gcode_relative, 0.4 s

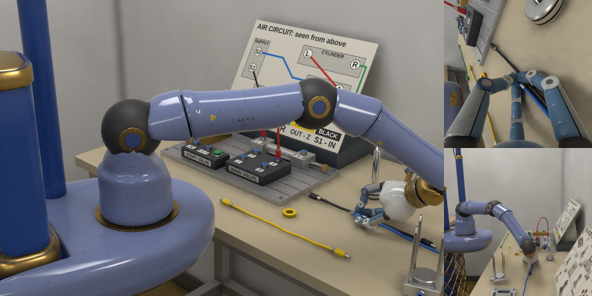R 568 -71 15, -20 77 -60, 15 -58 -80, 6, tips 0 -8 146, 10 2 145, -14 4 145. Base. Camera -334 -1049 731, 45 80 -40, 87 -49 0

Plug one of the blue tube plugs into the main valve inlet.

G91 G1 X-7.3 Y7.9 Z25.2 A-3.2 B-1.0 C0.0 S0.0
